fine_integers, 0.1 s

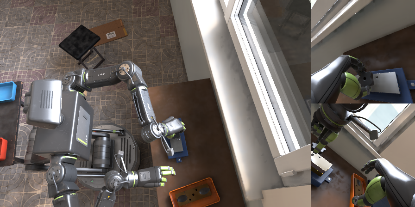R 469 -228 152, 49 0 -87, 86 15 48, 72, tips 15 3 125, 23 91 126, 6 90 126, -10 40 66, -21 39 60. L 530 -38 106, 1 1 -100, -84 -54 -2, 36, tips 15 -22 124, 23 -75 125, 6 -69 125, -10 -43 56, -22 -42 51. Base. Camera 504 -333 1158, -6 40 -92, 100 -2 -7
46856,-22829,15193,17772,20600,4602,7209,1503,341,12473,2346,9054,12558,650,9047,12566,-961,4008,6573,-2146,3873,5959,53020,-3802,10619,-27435,14939,-38,3562,1535,-2154,12429,2341,-7512,12544,587,-6921,12510,-1002,-4334,5570,-2187,-4214,5061,0,0,0

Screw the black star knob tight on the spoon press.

46852,-22836,15191,17773,20601,4604,7198,1484,295,12476,2350,9035,12560,645,9029,12565,-966,4007,6563,-2127,3868,5955,52857,-3856,10305,-27435,14937,-96,2062,1726,-4325,11900,2086,-5993,12233,669,-6213,12298,-1014,-4361,5553,-2150,-4214,5060,-3,0,0
